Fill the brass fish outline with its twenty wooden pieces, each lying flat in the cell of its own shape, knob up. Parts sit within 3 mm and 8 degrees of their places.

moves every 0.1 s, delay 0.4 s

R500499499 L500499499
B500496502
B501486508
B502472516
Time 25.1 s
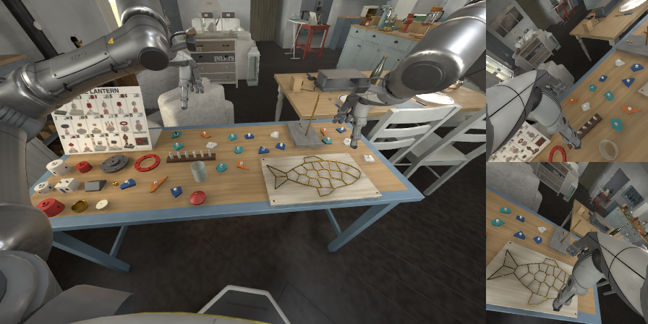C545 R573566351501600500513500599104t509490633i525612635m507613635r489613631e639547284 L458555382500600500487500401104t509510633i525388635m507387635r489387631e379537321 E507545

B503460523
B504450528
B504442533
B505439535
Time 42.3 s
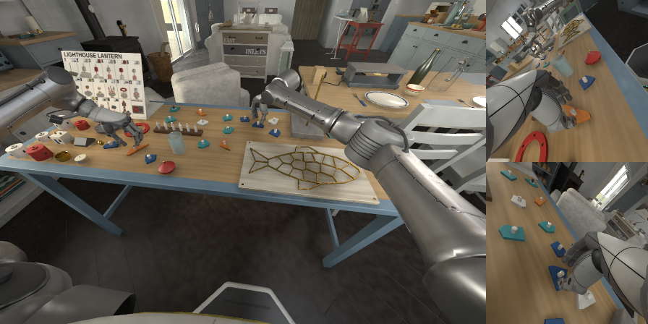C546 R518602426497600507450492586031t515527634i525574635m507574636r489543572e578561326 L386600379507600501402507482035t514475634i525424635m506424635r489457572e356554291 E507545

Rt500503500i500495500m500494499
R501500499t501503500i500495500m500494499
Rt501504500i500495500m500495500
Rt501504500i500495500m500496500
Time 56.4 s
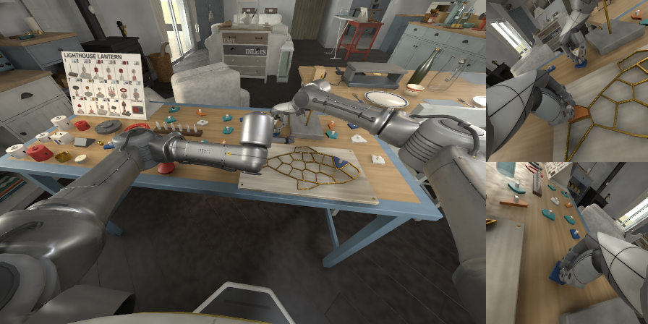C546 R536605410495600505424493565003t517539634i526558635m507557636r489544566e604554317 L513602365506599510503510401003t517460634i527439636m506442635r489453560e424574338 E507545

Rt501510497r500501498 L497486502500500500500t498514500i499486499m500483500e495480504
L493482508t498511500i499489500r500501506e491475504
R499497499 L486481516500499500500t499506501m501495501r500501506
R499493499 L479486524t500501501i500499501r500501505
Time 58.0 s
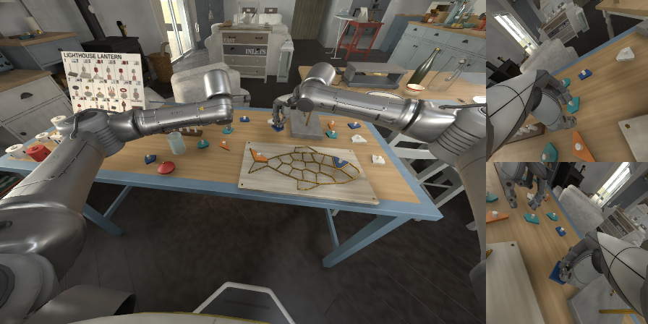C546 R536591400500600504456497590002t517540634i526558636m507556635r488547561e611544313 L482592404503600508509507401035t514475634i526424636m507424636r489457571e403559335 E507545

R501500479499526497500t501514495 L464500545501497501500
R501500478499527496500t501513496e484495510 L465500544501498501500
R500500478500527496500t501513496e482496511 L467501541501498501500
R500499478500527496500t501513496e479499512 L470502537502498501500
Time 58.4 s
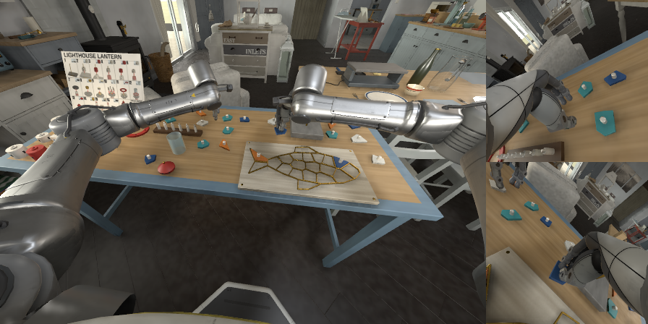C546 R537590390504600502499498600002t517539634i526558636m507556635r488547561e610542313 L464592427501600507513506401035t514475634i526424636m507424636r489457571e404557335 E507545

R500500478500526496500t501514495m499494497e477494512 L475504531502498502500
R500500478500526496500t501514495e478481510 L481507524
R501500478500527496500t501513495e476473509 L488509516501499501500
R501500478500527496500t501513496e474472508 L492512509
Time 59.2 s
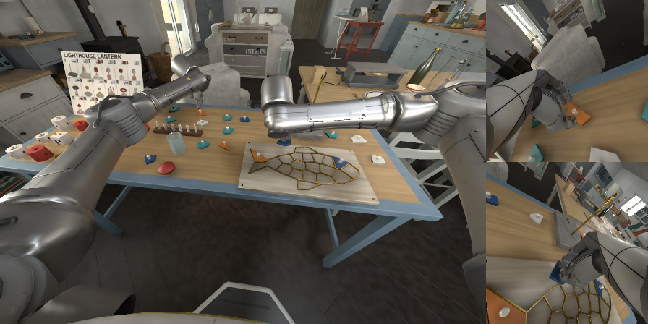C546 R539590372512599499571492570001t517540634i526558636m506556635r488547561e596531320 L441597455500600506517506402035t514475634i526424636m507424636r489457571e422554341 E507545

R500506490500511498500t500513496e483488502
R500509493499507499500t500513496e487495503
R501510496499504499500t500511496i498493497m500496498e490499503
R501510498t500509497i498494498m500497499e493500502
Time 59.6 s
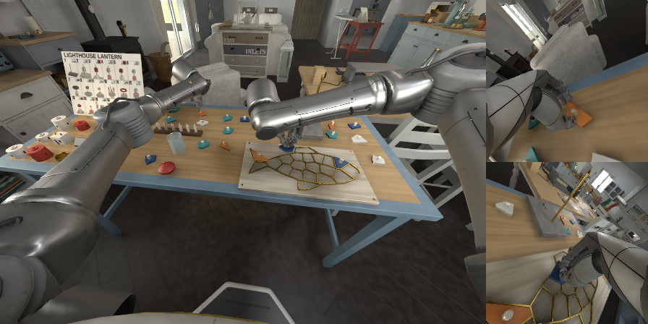C546 R539591365516599497588487545001t517540634i526558636m506556635r488547561e587520321 L440601457499600506518507402035t514475634i526424636m507424636r489457571e423556341 E507545

R501508499500500500500t500509497e494498501
R500505499t500509497e495495500
Rt500509497m500496498e496496500
Rt500509497
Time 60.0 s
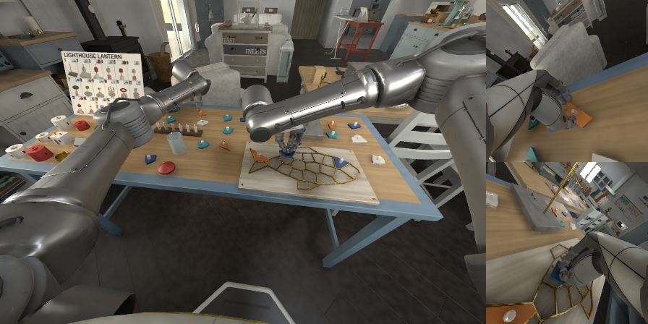C546 R539594363518598495592485536001t517540634i526558636m506556635r488547561e584518322 L440601457499600507518507402035t514475634i526424636m507424636r489457571e423556341 E507545

R501500499t500509497
Rt500509497
Rt500509497
Rt500509497
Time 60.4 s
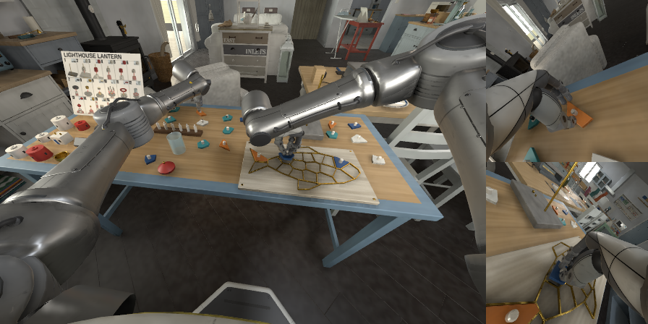C546 R539597363518598495592485536002t517539634i526559636m506556636r488547561e581516321 L440600457499600507518507402035t514475634i526424636m507424636r489457571e423556341 E507545

Rt500509497 L501498497
R501499499t500509497 L502498496
Rt500509497
Rt499509497
Rt499509497
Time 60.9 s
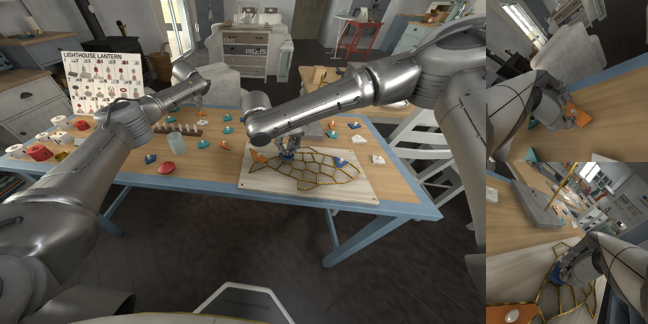C546 R539597363518598495592485536002t517539634i526559636m506556635r488547561e581516321 L440600457499600507518507402035t514475634i526424636m507424636r489457571e423556341 E507545

Rt499509497
Rt499509497 L501499497t500498500i500502500m500503500
R501502498501500498500t499509497e493500502 L500504498t501495500i500505500m500506500
R501505498503500496500t499509497m500497499e487496502 L499509499t501495500i500505500
R501505499502500496500t499509497e487497502 L500510498t501495500i500506500m500506500
R501504499t499509497e491497501 L500507498t501496500i500506500m500506500
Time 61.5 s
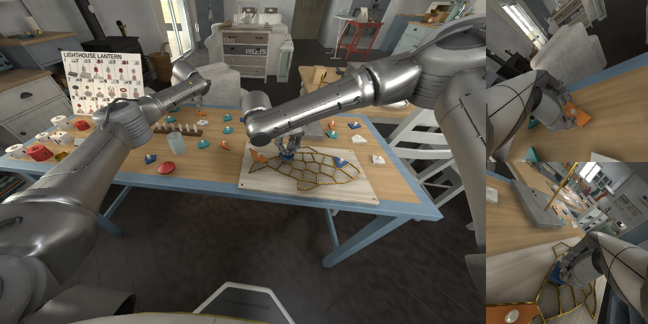C546 R539597363518598495592485536002t517539634i526559636m506556635r488547561e582516321 L441600456499600507518507402035t514475634i526424636m507424636r489457571e422556341 E507545

R500503499t499509497i498493497e492497501 L501503498t501496500i500506500m500506500
R499501499t499509497e492495500 L501501497t501496500i500506500m500506499
R498500500t499509497e491495500 Lt501496500i500506500m500506499
R498500501501500501500t499510498e493496500 Lt501496500i500506500m500506500
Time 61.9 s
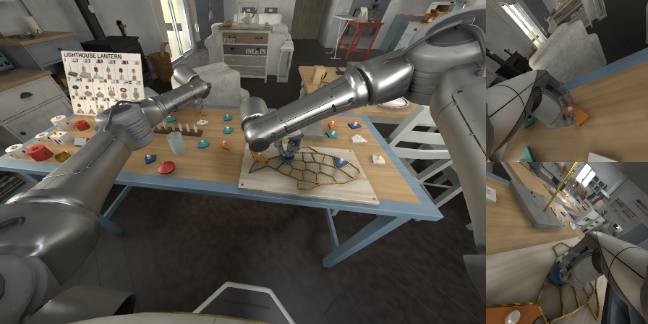C546 R540599363522597497591480536002t517539634i526559636m507556636r488547561e578514322 L440604456499600507518507402023t515469634i526430636m507431636r489457571e423557341 E507545

R500500500502500503500t499510498i498494498e501498499 Lt501496500i500506500m500505500
R502502499504500506500t499511497i498493498e510500498 Lt501496500i500506500m500505500
R503503499504500507500t499512496i498492497m500495498 Lt500498499i499502499m499502499
R503503498504500507500t500514495i498491496m500494497 Lt501493498i498503498m499504498r500500499
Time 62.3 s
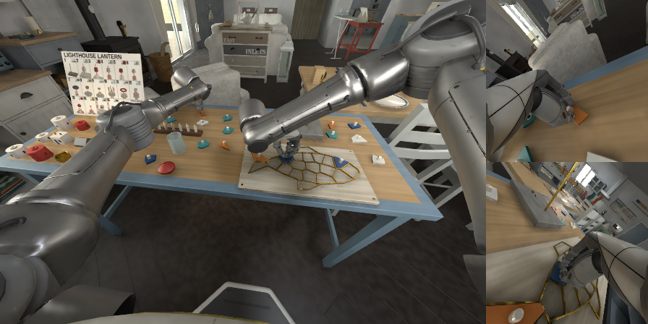C546 R539600364522597497591480536002t517539634i526558635m507556636r488547561e575512322 L440605456499600507518507402011t516465634i526438636m507438635r489457571e423558341 E507545

R502503499503500505500t499513495 Lt501487495i498505497m499505496r500500497
Rt499513495 Lt501485495m500506497
Rt499513495 Lt501486495i499507497r500500497
Rt499513495 Lt501488496i498508497r500500497
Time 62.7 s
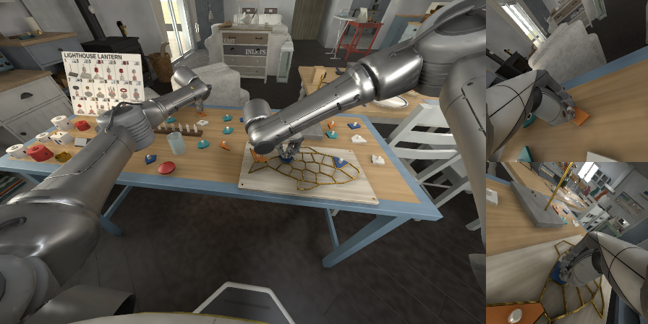C545 R539601363515599502593486535002t517539634i526558636m507556636r488547561e578510321 L440605457499600507518507402006t516463635i526442636m507442636r489457571e423558341 E507545

Rt499513495 Lt500488496r500500497
Rt499513496m500495498 Lt500488496r500500497
Rt499514496i498492497 Lt500488496r500499497
Rt499514496 L500499499t500488496r500499497
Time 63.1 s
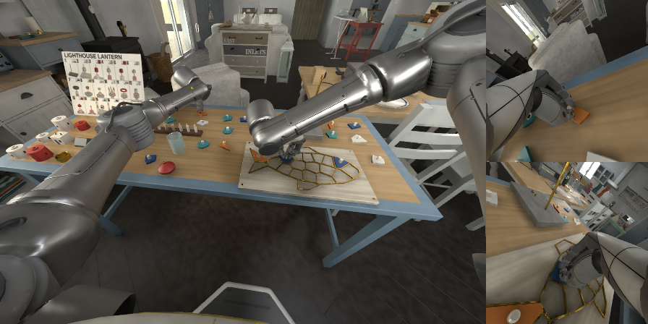C545 R540602363512599504593488535002t517539634i526558635m507556636r488547561e580511320 L440605457499600507518507402003t517461633i526441635m507443635r489457567e423558341 E507545

Rt499514496 Lt500488496r500499497
Rt499513495i497492497 Lt500488496r500499498
Rt499513495 Lt500488496
Rt499513495 Lt500488496r500498499
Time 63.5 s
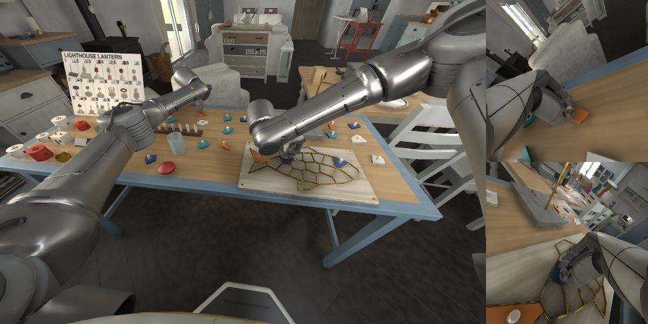C545 R540602363512599504593488535002t517540634i527558635m507556636r488547561e580511320 L440605457499600507518507402003t517461634i526441635m507443635r489456563e424558342 E507545

R500500501t500507498i499496498m500497498 L501497498t500488496
R500499501t500500501i501500500m500500501 L500494498t500488496
Rm500501500 L503488496501501500500t500488496
Rt500499500i500501500m500501500 L510482492500505500500t499488496
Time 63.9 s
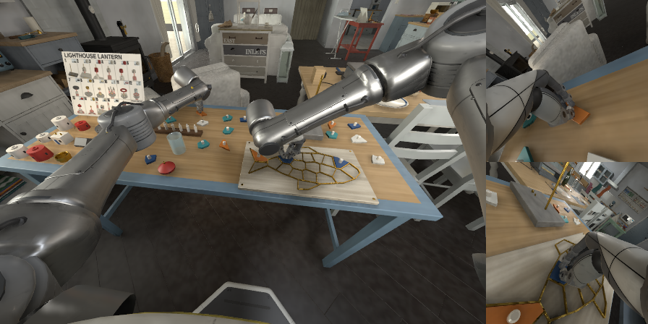C545 R540602363512599504593488535002t517540634i526558635m507556636r488547561e580511320 L440605457499600507518507402003t517461634i526441635m507443635r489455561e424558342 E507545

R500500500m500502500 L518479486500510500500t499488496
R500500500t500498500i500501500m500502500 L527479480500515500500t499488496
R500497500t499494500i500505500m500506500 L535482474499520500500t499488496e481493495
R500493499t498489500i500511500m500514500r500498505 L544483470499525499500t499488496e485494496
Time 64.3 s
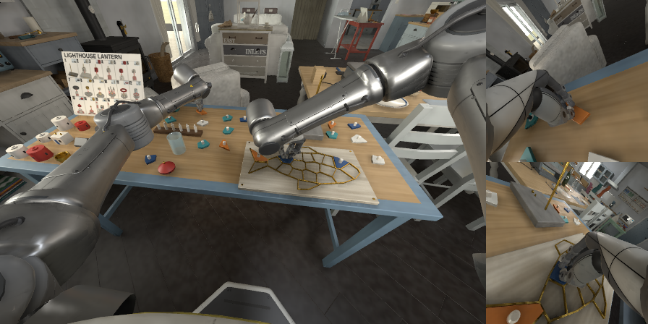C546 R540601363512599504593488535004t517539635i527560636m507557636r488547561e581510320 L442601456499600507515507401003t517461634i526441635m507443635r489453560e421557341 E507545

R504487498t498486499i499514499m500519498r501497507 L549486467499528499500t499488496e490497497
R511482497500498500500t498488500i499512500m500515500r501497507 L550490465499528499500t499488496e494497498
R522479495499495501500t499494500m500507500r501499506 L550493464499528499500t499488496
R533478493498493501500t500499501m500501501r500500504 L550496465500528499500t499488496
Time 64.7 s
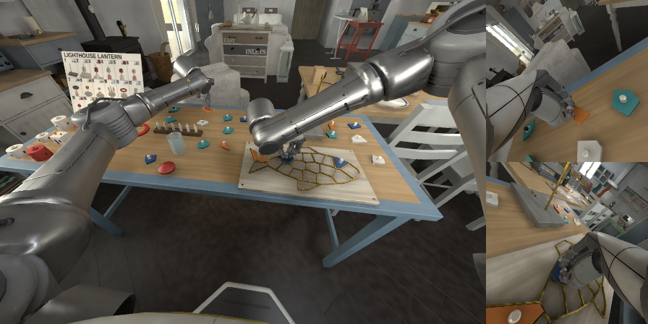C546 R540600363511599504593488535014t516534634i527565635m507563636r488546561e581510319 L457593446501600507486507401003t517461634i526441635m507443635r489453560e411554338 E507545

R543477491498491502500t500502500m500499500 L550498465500529499500t499488496
R551477490498489502500 L550499466500529499500t498488496
R556479489498487502500e558491457 L551499466500528499500t498488496
R558482489498487502500t500501500e557496452 L552499466500528499500t498488496
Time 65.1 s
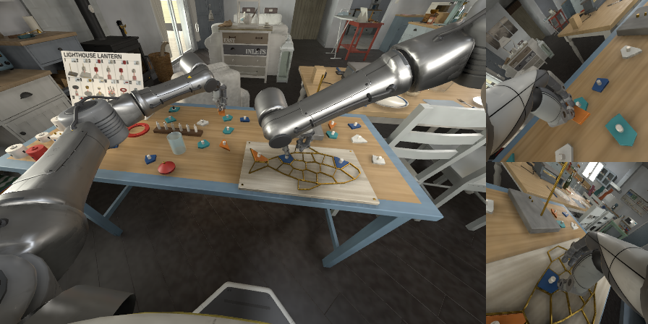C546 R546593362511599504591489539038t514523634i526576635m507577635r490543569e587505316 L475590433503600507452507413003t517461634i526441635m507443635r489453560e408553337 E507545

R558487489498487502500e554503449 L551500466501528499500t498488496
R557493489498487503500e550510448 L550500466501528498500t498488496
R553496490499488503500e543512449 L549499466501528498500t498488496m499504498
R548498491499490502500 L548498466501528499500t498488496
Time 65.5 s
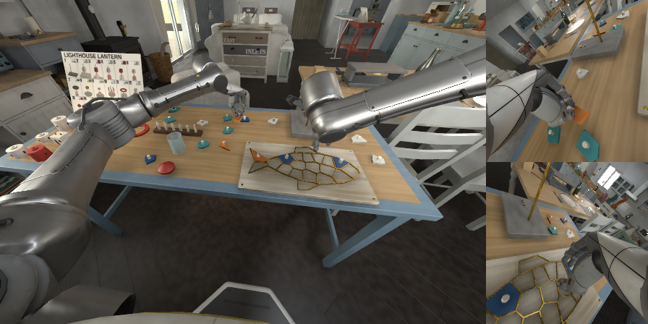C546 R571583358507600502582494557036t514525634i526576635m507577635r489544571e616500295 L499591417506600506418508444003t517461634i526441635m507443635r489453560e413555339 E507545

R540498492499491501500 L548499466502528499500t498488496
R530499494500493501500 L549499466502528499500t498488496
R520499495500495501500 L548499466502528499500t497488496
R512499497 L547499466502528499500t497488496
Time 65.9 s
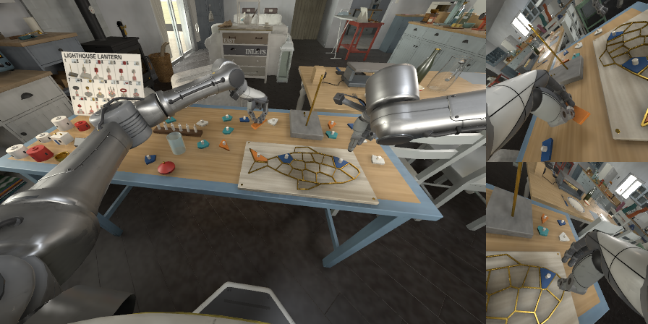C545 R593581354502600500570498571035t514525634i526576635m507577635r489544571e635504272 L520590403510599505402510482002t517461634i526441635m506443635r489453560e424556342 E507545

R506498498500499500500 L545499468502526498500t497488496e549495499
L541499471503523498500t497488496
L533500475503519499500t497488496
L525502480502515500500t497488496
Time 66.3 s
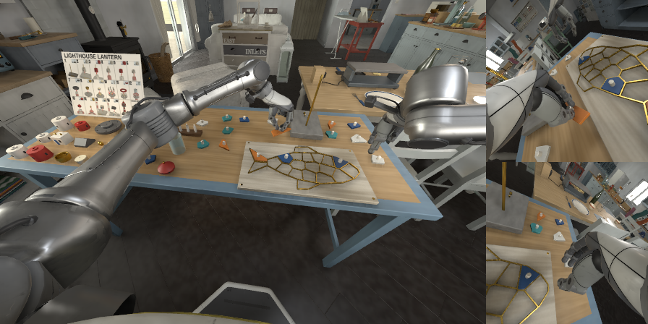C545 R604581352501600499564500577035t514525634i526576635m507577635r489544571e640507262 L541590389513599504404511524002t517461634i526441635m506443634r489453560e443557344 E507545

L517505486501510500500t497488496
L510508491501506499500t496488496
L505510495500503499500t496490497i499507498m501502499
L501510498500501500500t496493498i499506498m501501500
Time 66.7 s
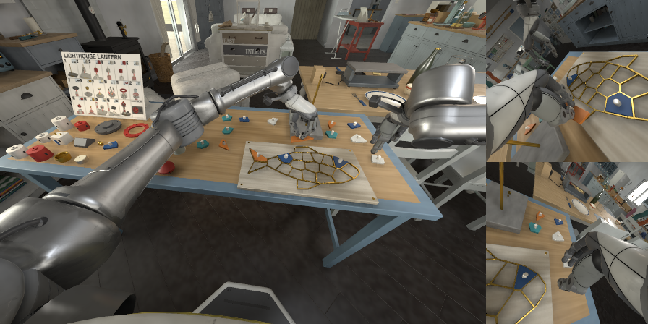C545 R604581352501600499564500577035t514525634i526576635m507577635r489544571e640507261 L557591378515599503415511552002t517461634i526441635m506443634r489453560e459555342 E507545

R499499499 L499508499t496492498
L499505499t496492497i498505498
Lt496491497m500503499
Lt496491497
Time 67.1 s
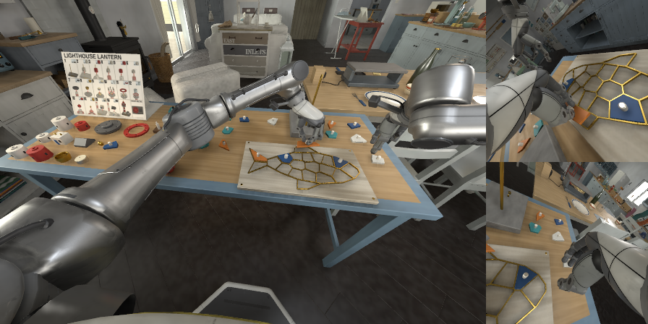C545 R604581352501600499564500577035t514525634i526576635m507577635r489544571e640507262 L560595376516599502419512557003t517461634i526442636m507443635r489453560e463556341 E507545

L499499498t496492498i499506498
Lt496492498
Lt496491497
Lt496490497i498506498
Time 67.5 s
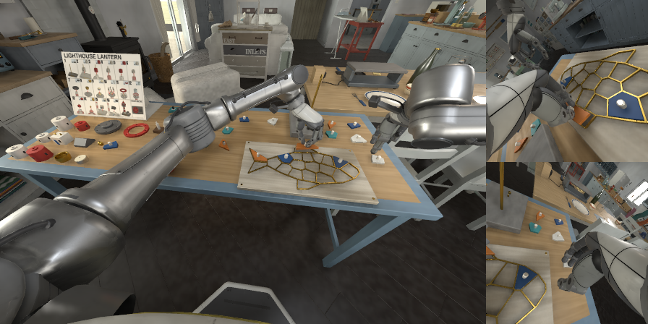C545 R604581352501600499564500577035t514525634i526576635m507577635r489544571e640507262 L560597376516599503419511557003t517461634i526441636m507443635r489453560e464558341 E507545

Lt496490497
R497499500 L497499500t496490497i498507498m499504499
Lt496490497
Lt496489496i498508497m500504498
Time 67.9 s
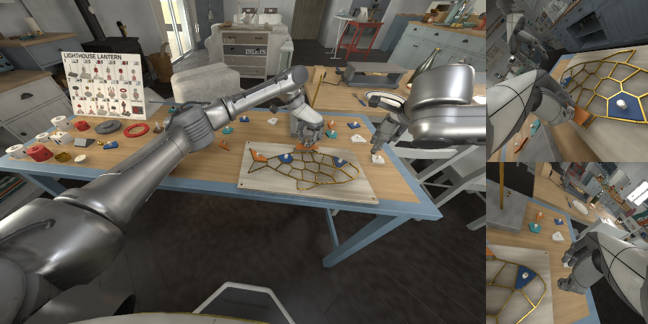C545 R604581352501600499564500577035t514525634i526576635m507577635r489544571e640507261 L560597376516599503419511557003t517461634i526442636m507443635r489453560e464558341 E507545

Lt496489496m500504498
Lt496491497i498506498m500503499
Lt496490497
L500499499500501498500t496490497
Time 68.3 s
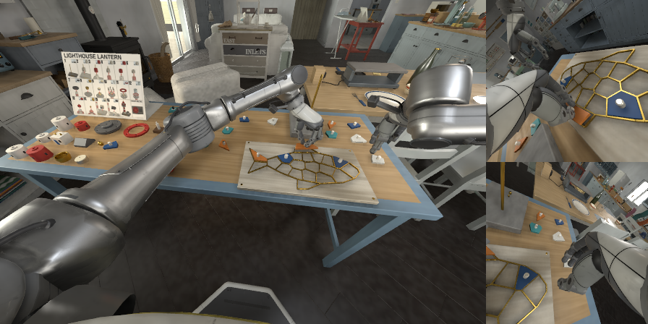C545 R604581352501600499564500577035t514525634i526576635m507577635r489544571e640507262 L560597376516599503419511557003t517461634i526442636m506443636r489453560e463558341 E507545

L501501499501502497500t496490497m500503498
L500502499t496490497
L499503499t496491497
L499504499t496490497
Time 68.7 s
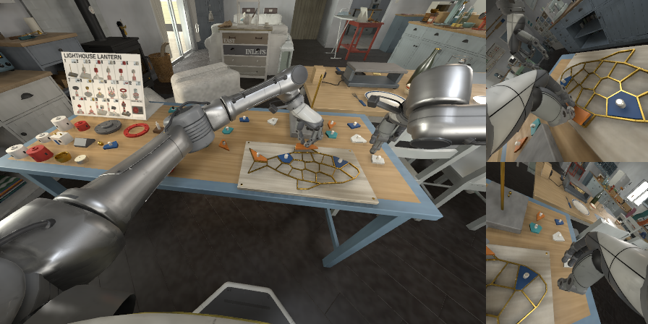C545 R604581352501600499564500577035t514525634i526576635m507577635r489544571e640507262 L560597376516599503419511557003t517461634i526442636m507443636r489453560e463558341 E507545

L499504498t496490497
L498503498t496490497
L497501498t496491497
L496500498t496491497i499507497
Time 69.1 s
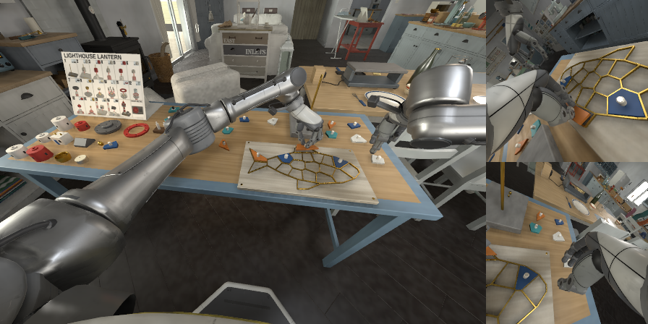C545 R604581352501600499564500577035t514525634i526576635m507577635r489544571e640507262 L560599376518598503420513559003t517461634i526442636m507443635r489453560e464559341 E507545

L497500498499500500500t496490497i498508497m500504498
L499502499498500502500t496488496i498509497m500505498
L501503500496500505500t496487496i497509497
L502504501495500506500t496488496i497510496m499506497
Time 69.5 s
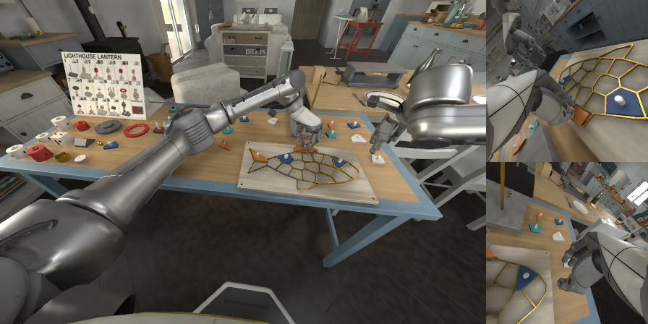C545 R604581352501600499564500577035t514525634i526576635m507577635r489544571e640507262 L560600376518598503420513559003t517461634i526441636m507443636r489453560e463560341 E507545

L502504501496500506500t496489496
L500504500497500504500t496489496
Lt496489497
Lt495489497i497511496m500505498
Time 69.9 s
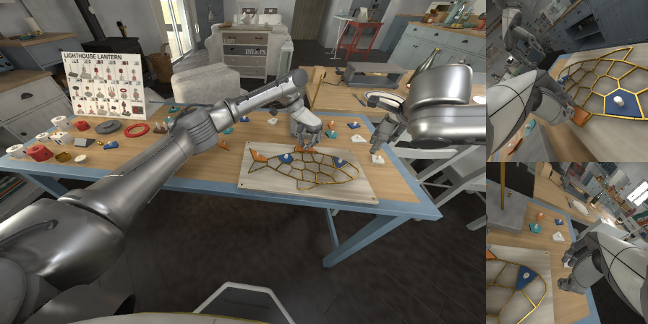C545 R604581352501600499564500577035t514525634i526576635m507577635r489544571e640507262 L560601376513599499420511558002t517459634i526441637m507442636r489453560e466559340 E507545

Lt495490497i498509497m500503499
L499500498t496491497i498507497
Lt499497499i499502499m500501499
Lt500500499i500499500m500500499
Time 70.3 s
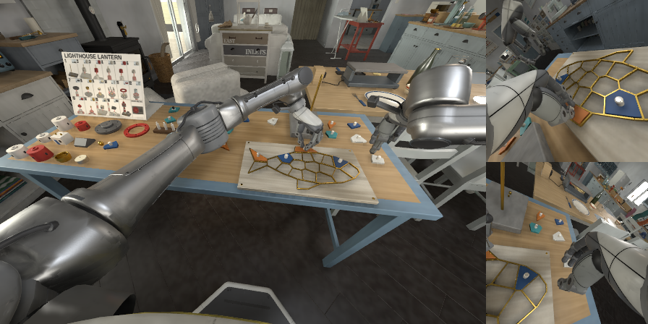C545 R604581352501600499564500577035t514525634i526576635m507577635r489544571e640507262 L560602376508600495419510558001t517460634i526441636m506444635r489453560e473556338 E507545

L499499499t500501500m500499500
Li500499500m500499500
Lt500501500m500499500
L499498498t499503500i499497500m500496500
L499494498t499508500i500491500m500490500r500501503
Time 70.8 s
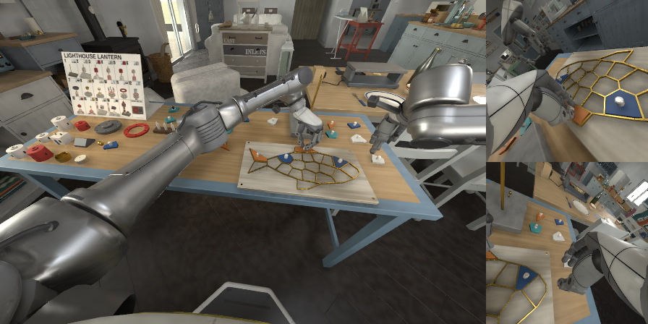C545 R604581352501600499564500577035t514525634i526576635m507577635r489544571e640507262 L560602376508600495419510558003t517461634i526440636m506443635r489453560e473556338 E507545

L498489499501499500500t498511500i499486499m500484500r500501506
L491484500500496500500t498511500m500486500
L482481501500492500500t499508500i500492499m500490500r500501506e471494509
L469484503500486500500r500502505e453499513
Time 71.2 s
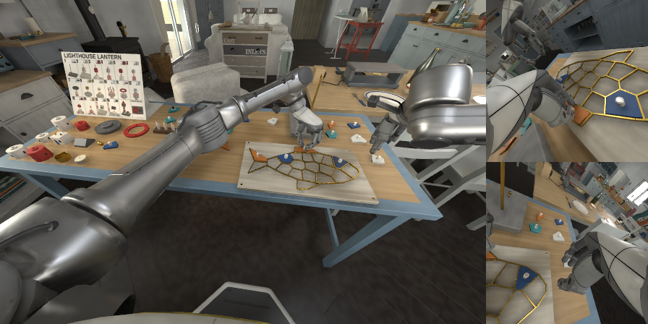C546 R604581352501600499564500577035t514525634i526576635m507577635r489544571e640507262 L560601376509600495419510558011t516465634i526436636m506439635r489454561e473556338 E507545

L458488504499480501500t500501500r500502504
L449493505499474501500t500499500
L443496506499470501500r500500501
L440498507499469500500
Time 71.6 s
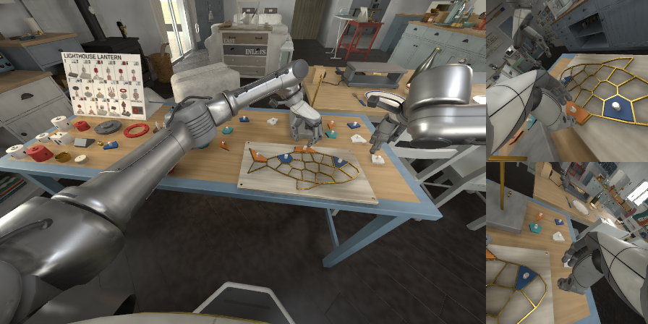C545 R603581352501600499564500577035t514525634i526576635m507577635r489544571e640507262 L556595377508600497414509551035t514475634i525424635m506424635r489455568e465555341 E507545

L439499507499469500500
L439499506499470501500
L439499506499470501500e441496481
L439499508500469500500
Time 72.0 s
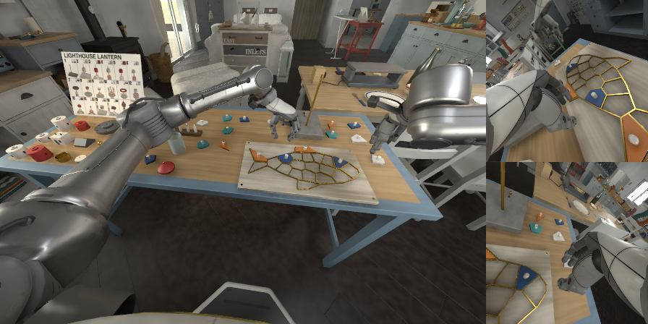C546 R604581352501600499564500577035t514525634i526576635m507577635r489544571e640507262 L534592380507600499401507513035t514475634i526424635m506423635r489456571e435557343 E507545

L440500508500469500500
L445502507500472500500
L452504506500475500500
R500499499 L462507505500480500500
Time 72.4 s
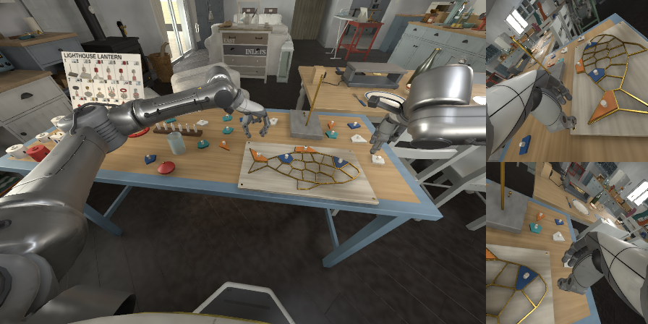C545 R604581352501600499564500577035t514525634i526576635m507577635r489544571e641507262 L504592384506600503408507461035t514475634i526424635m506423635r489456571e400556334 E507545

L472510504500485500500
L481512502500490501500
L489513500500494501500
L495510500
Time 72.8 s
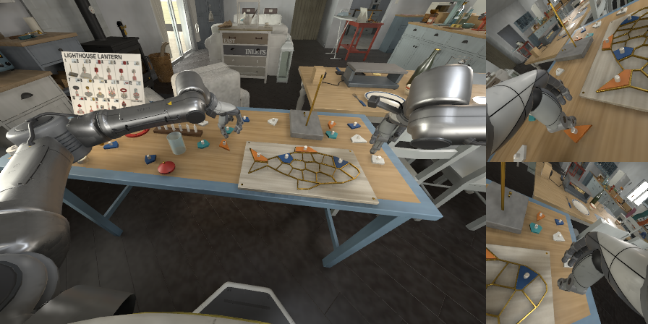C545 R604581352501600499564500577035t514525634i526576635m507577635r489544571e641507262 L483594387506600505429508430035t514475634i526424635m506423635r489456571e385558325 E507545

L499507500
L500503499
hold
hold
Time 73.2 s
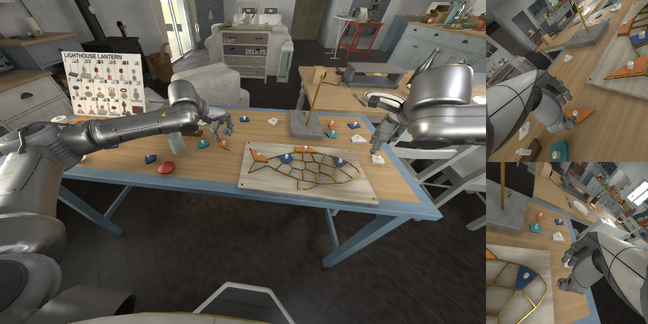C545 R604581352501600499564500577035t514525634i526576635m507577635r489544571e641507262 L478599388505600506436508423035t514475634i526424635m506423635r489456571e382560323 E507545

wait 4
L500499500
hold
hold
hold
L500505499t500497500i500502500m501503500
